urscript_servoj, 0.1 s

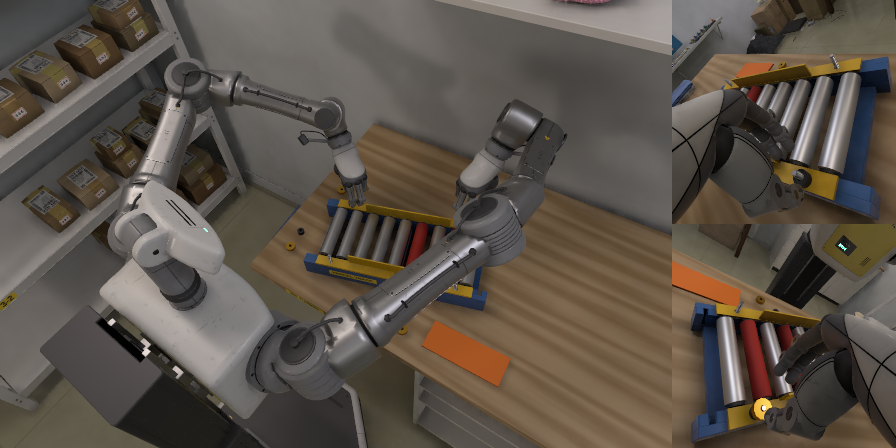R joints 94 44 -111 41 -39 110 29, 666 -265 156, 0 0 -100, -94 34 0, 36, tips 14 24 134, 25 77 135, 7 76 135, -11 43 71. L joints 99 49 -94 101 139 -53 -67, 565 47 111, 0 0 -100, 47 88 0, 37, tips 14 -24 134, 26 -78 136, 7 -78 135, -11 -43 71. Torso joints 631. Base. Camera -41 -505 1103, 41 43 -80, 59 -80 -12
servoj([1.6428, 0.7746, -1.9323, 0.7169, -0.6720, 1.9196, 0.5131]) # right
rq_move(167) # right
set_thumb([0.014, 0.024, 0.134]) # right
set_index([0.025, 0.077, 0.135]) # right
set_middle([0.007, 0.076, 0.135]) # right
set_ring([-0.011, 0.043, 0.071]) # right
servoj([1.7237, 0.8639, -1.6458, 1.7630, 2.4303, -0.9260, -1.1769]) # left
rq_move(163) # left
set_thumb([0.014, -0.024, 0.134]) # left
set_index([0.026, -0.078, 0.136]) # left
set_middle([0.007, -0.078, 0.135]) # left
set_ring([-0.011, -0.043, 0.071]) # left
set_torso([0.631])
set_base([0.000, 0.000, 0.0000])

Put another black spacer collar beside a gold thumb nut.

rq_move(166) # right
set_index([0.026, 0.077, 0.135]) # right
set_ring([-0.011, 0.043, 0.070]) # right
servoj([1.7187, 0.8618, -1.6473, 1.7643, 2.4255, -0.9209, -1.1767]) # left
rq_move(188) # left
set_thumb([0.015, -0.033, 0.132]) # left
set_index([0.025, -0.073, 0.135]) # left
set_middle([0.007, -0.073, 0.134]) # left
set_ring([-0.011, -0.043, 0.070]) # left
set_base([0.000, 0.000, 0.0001])
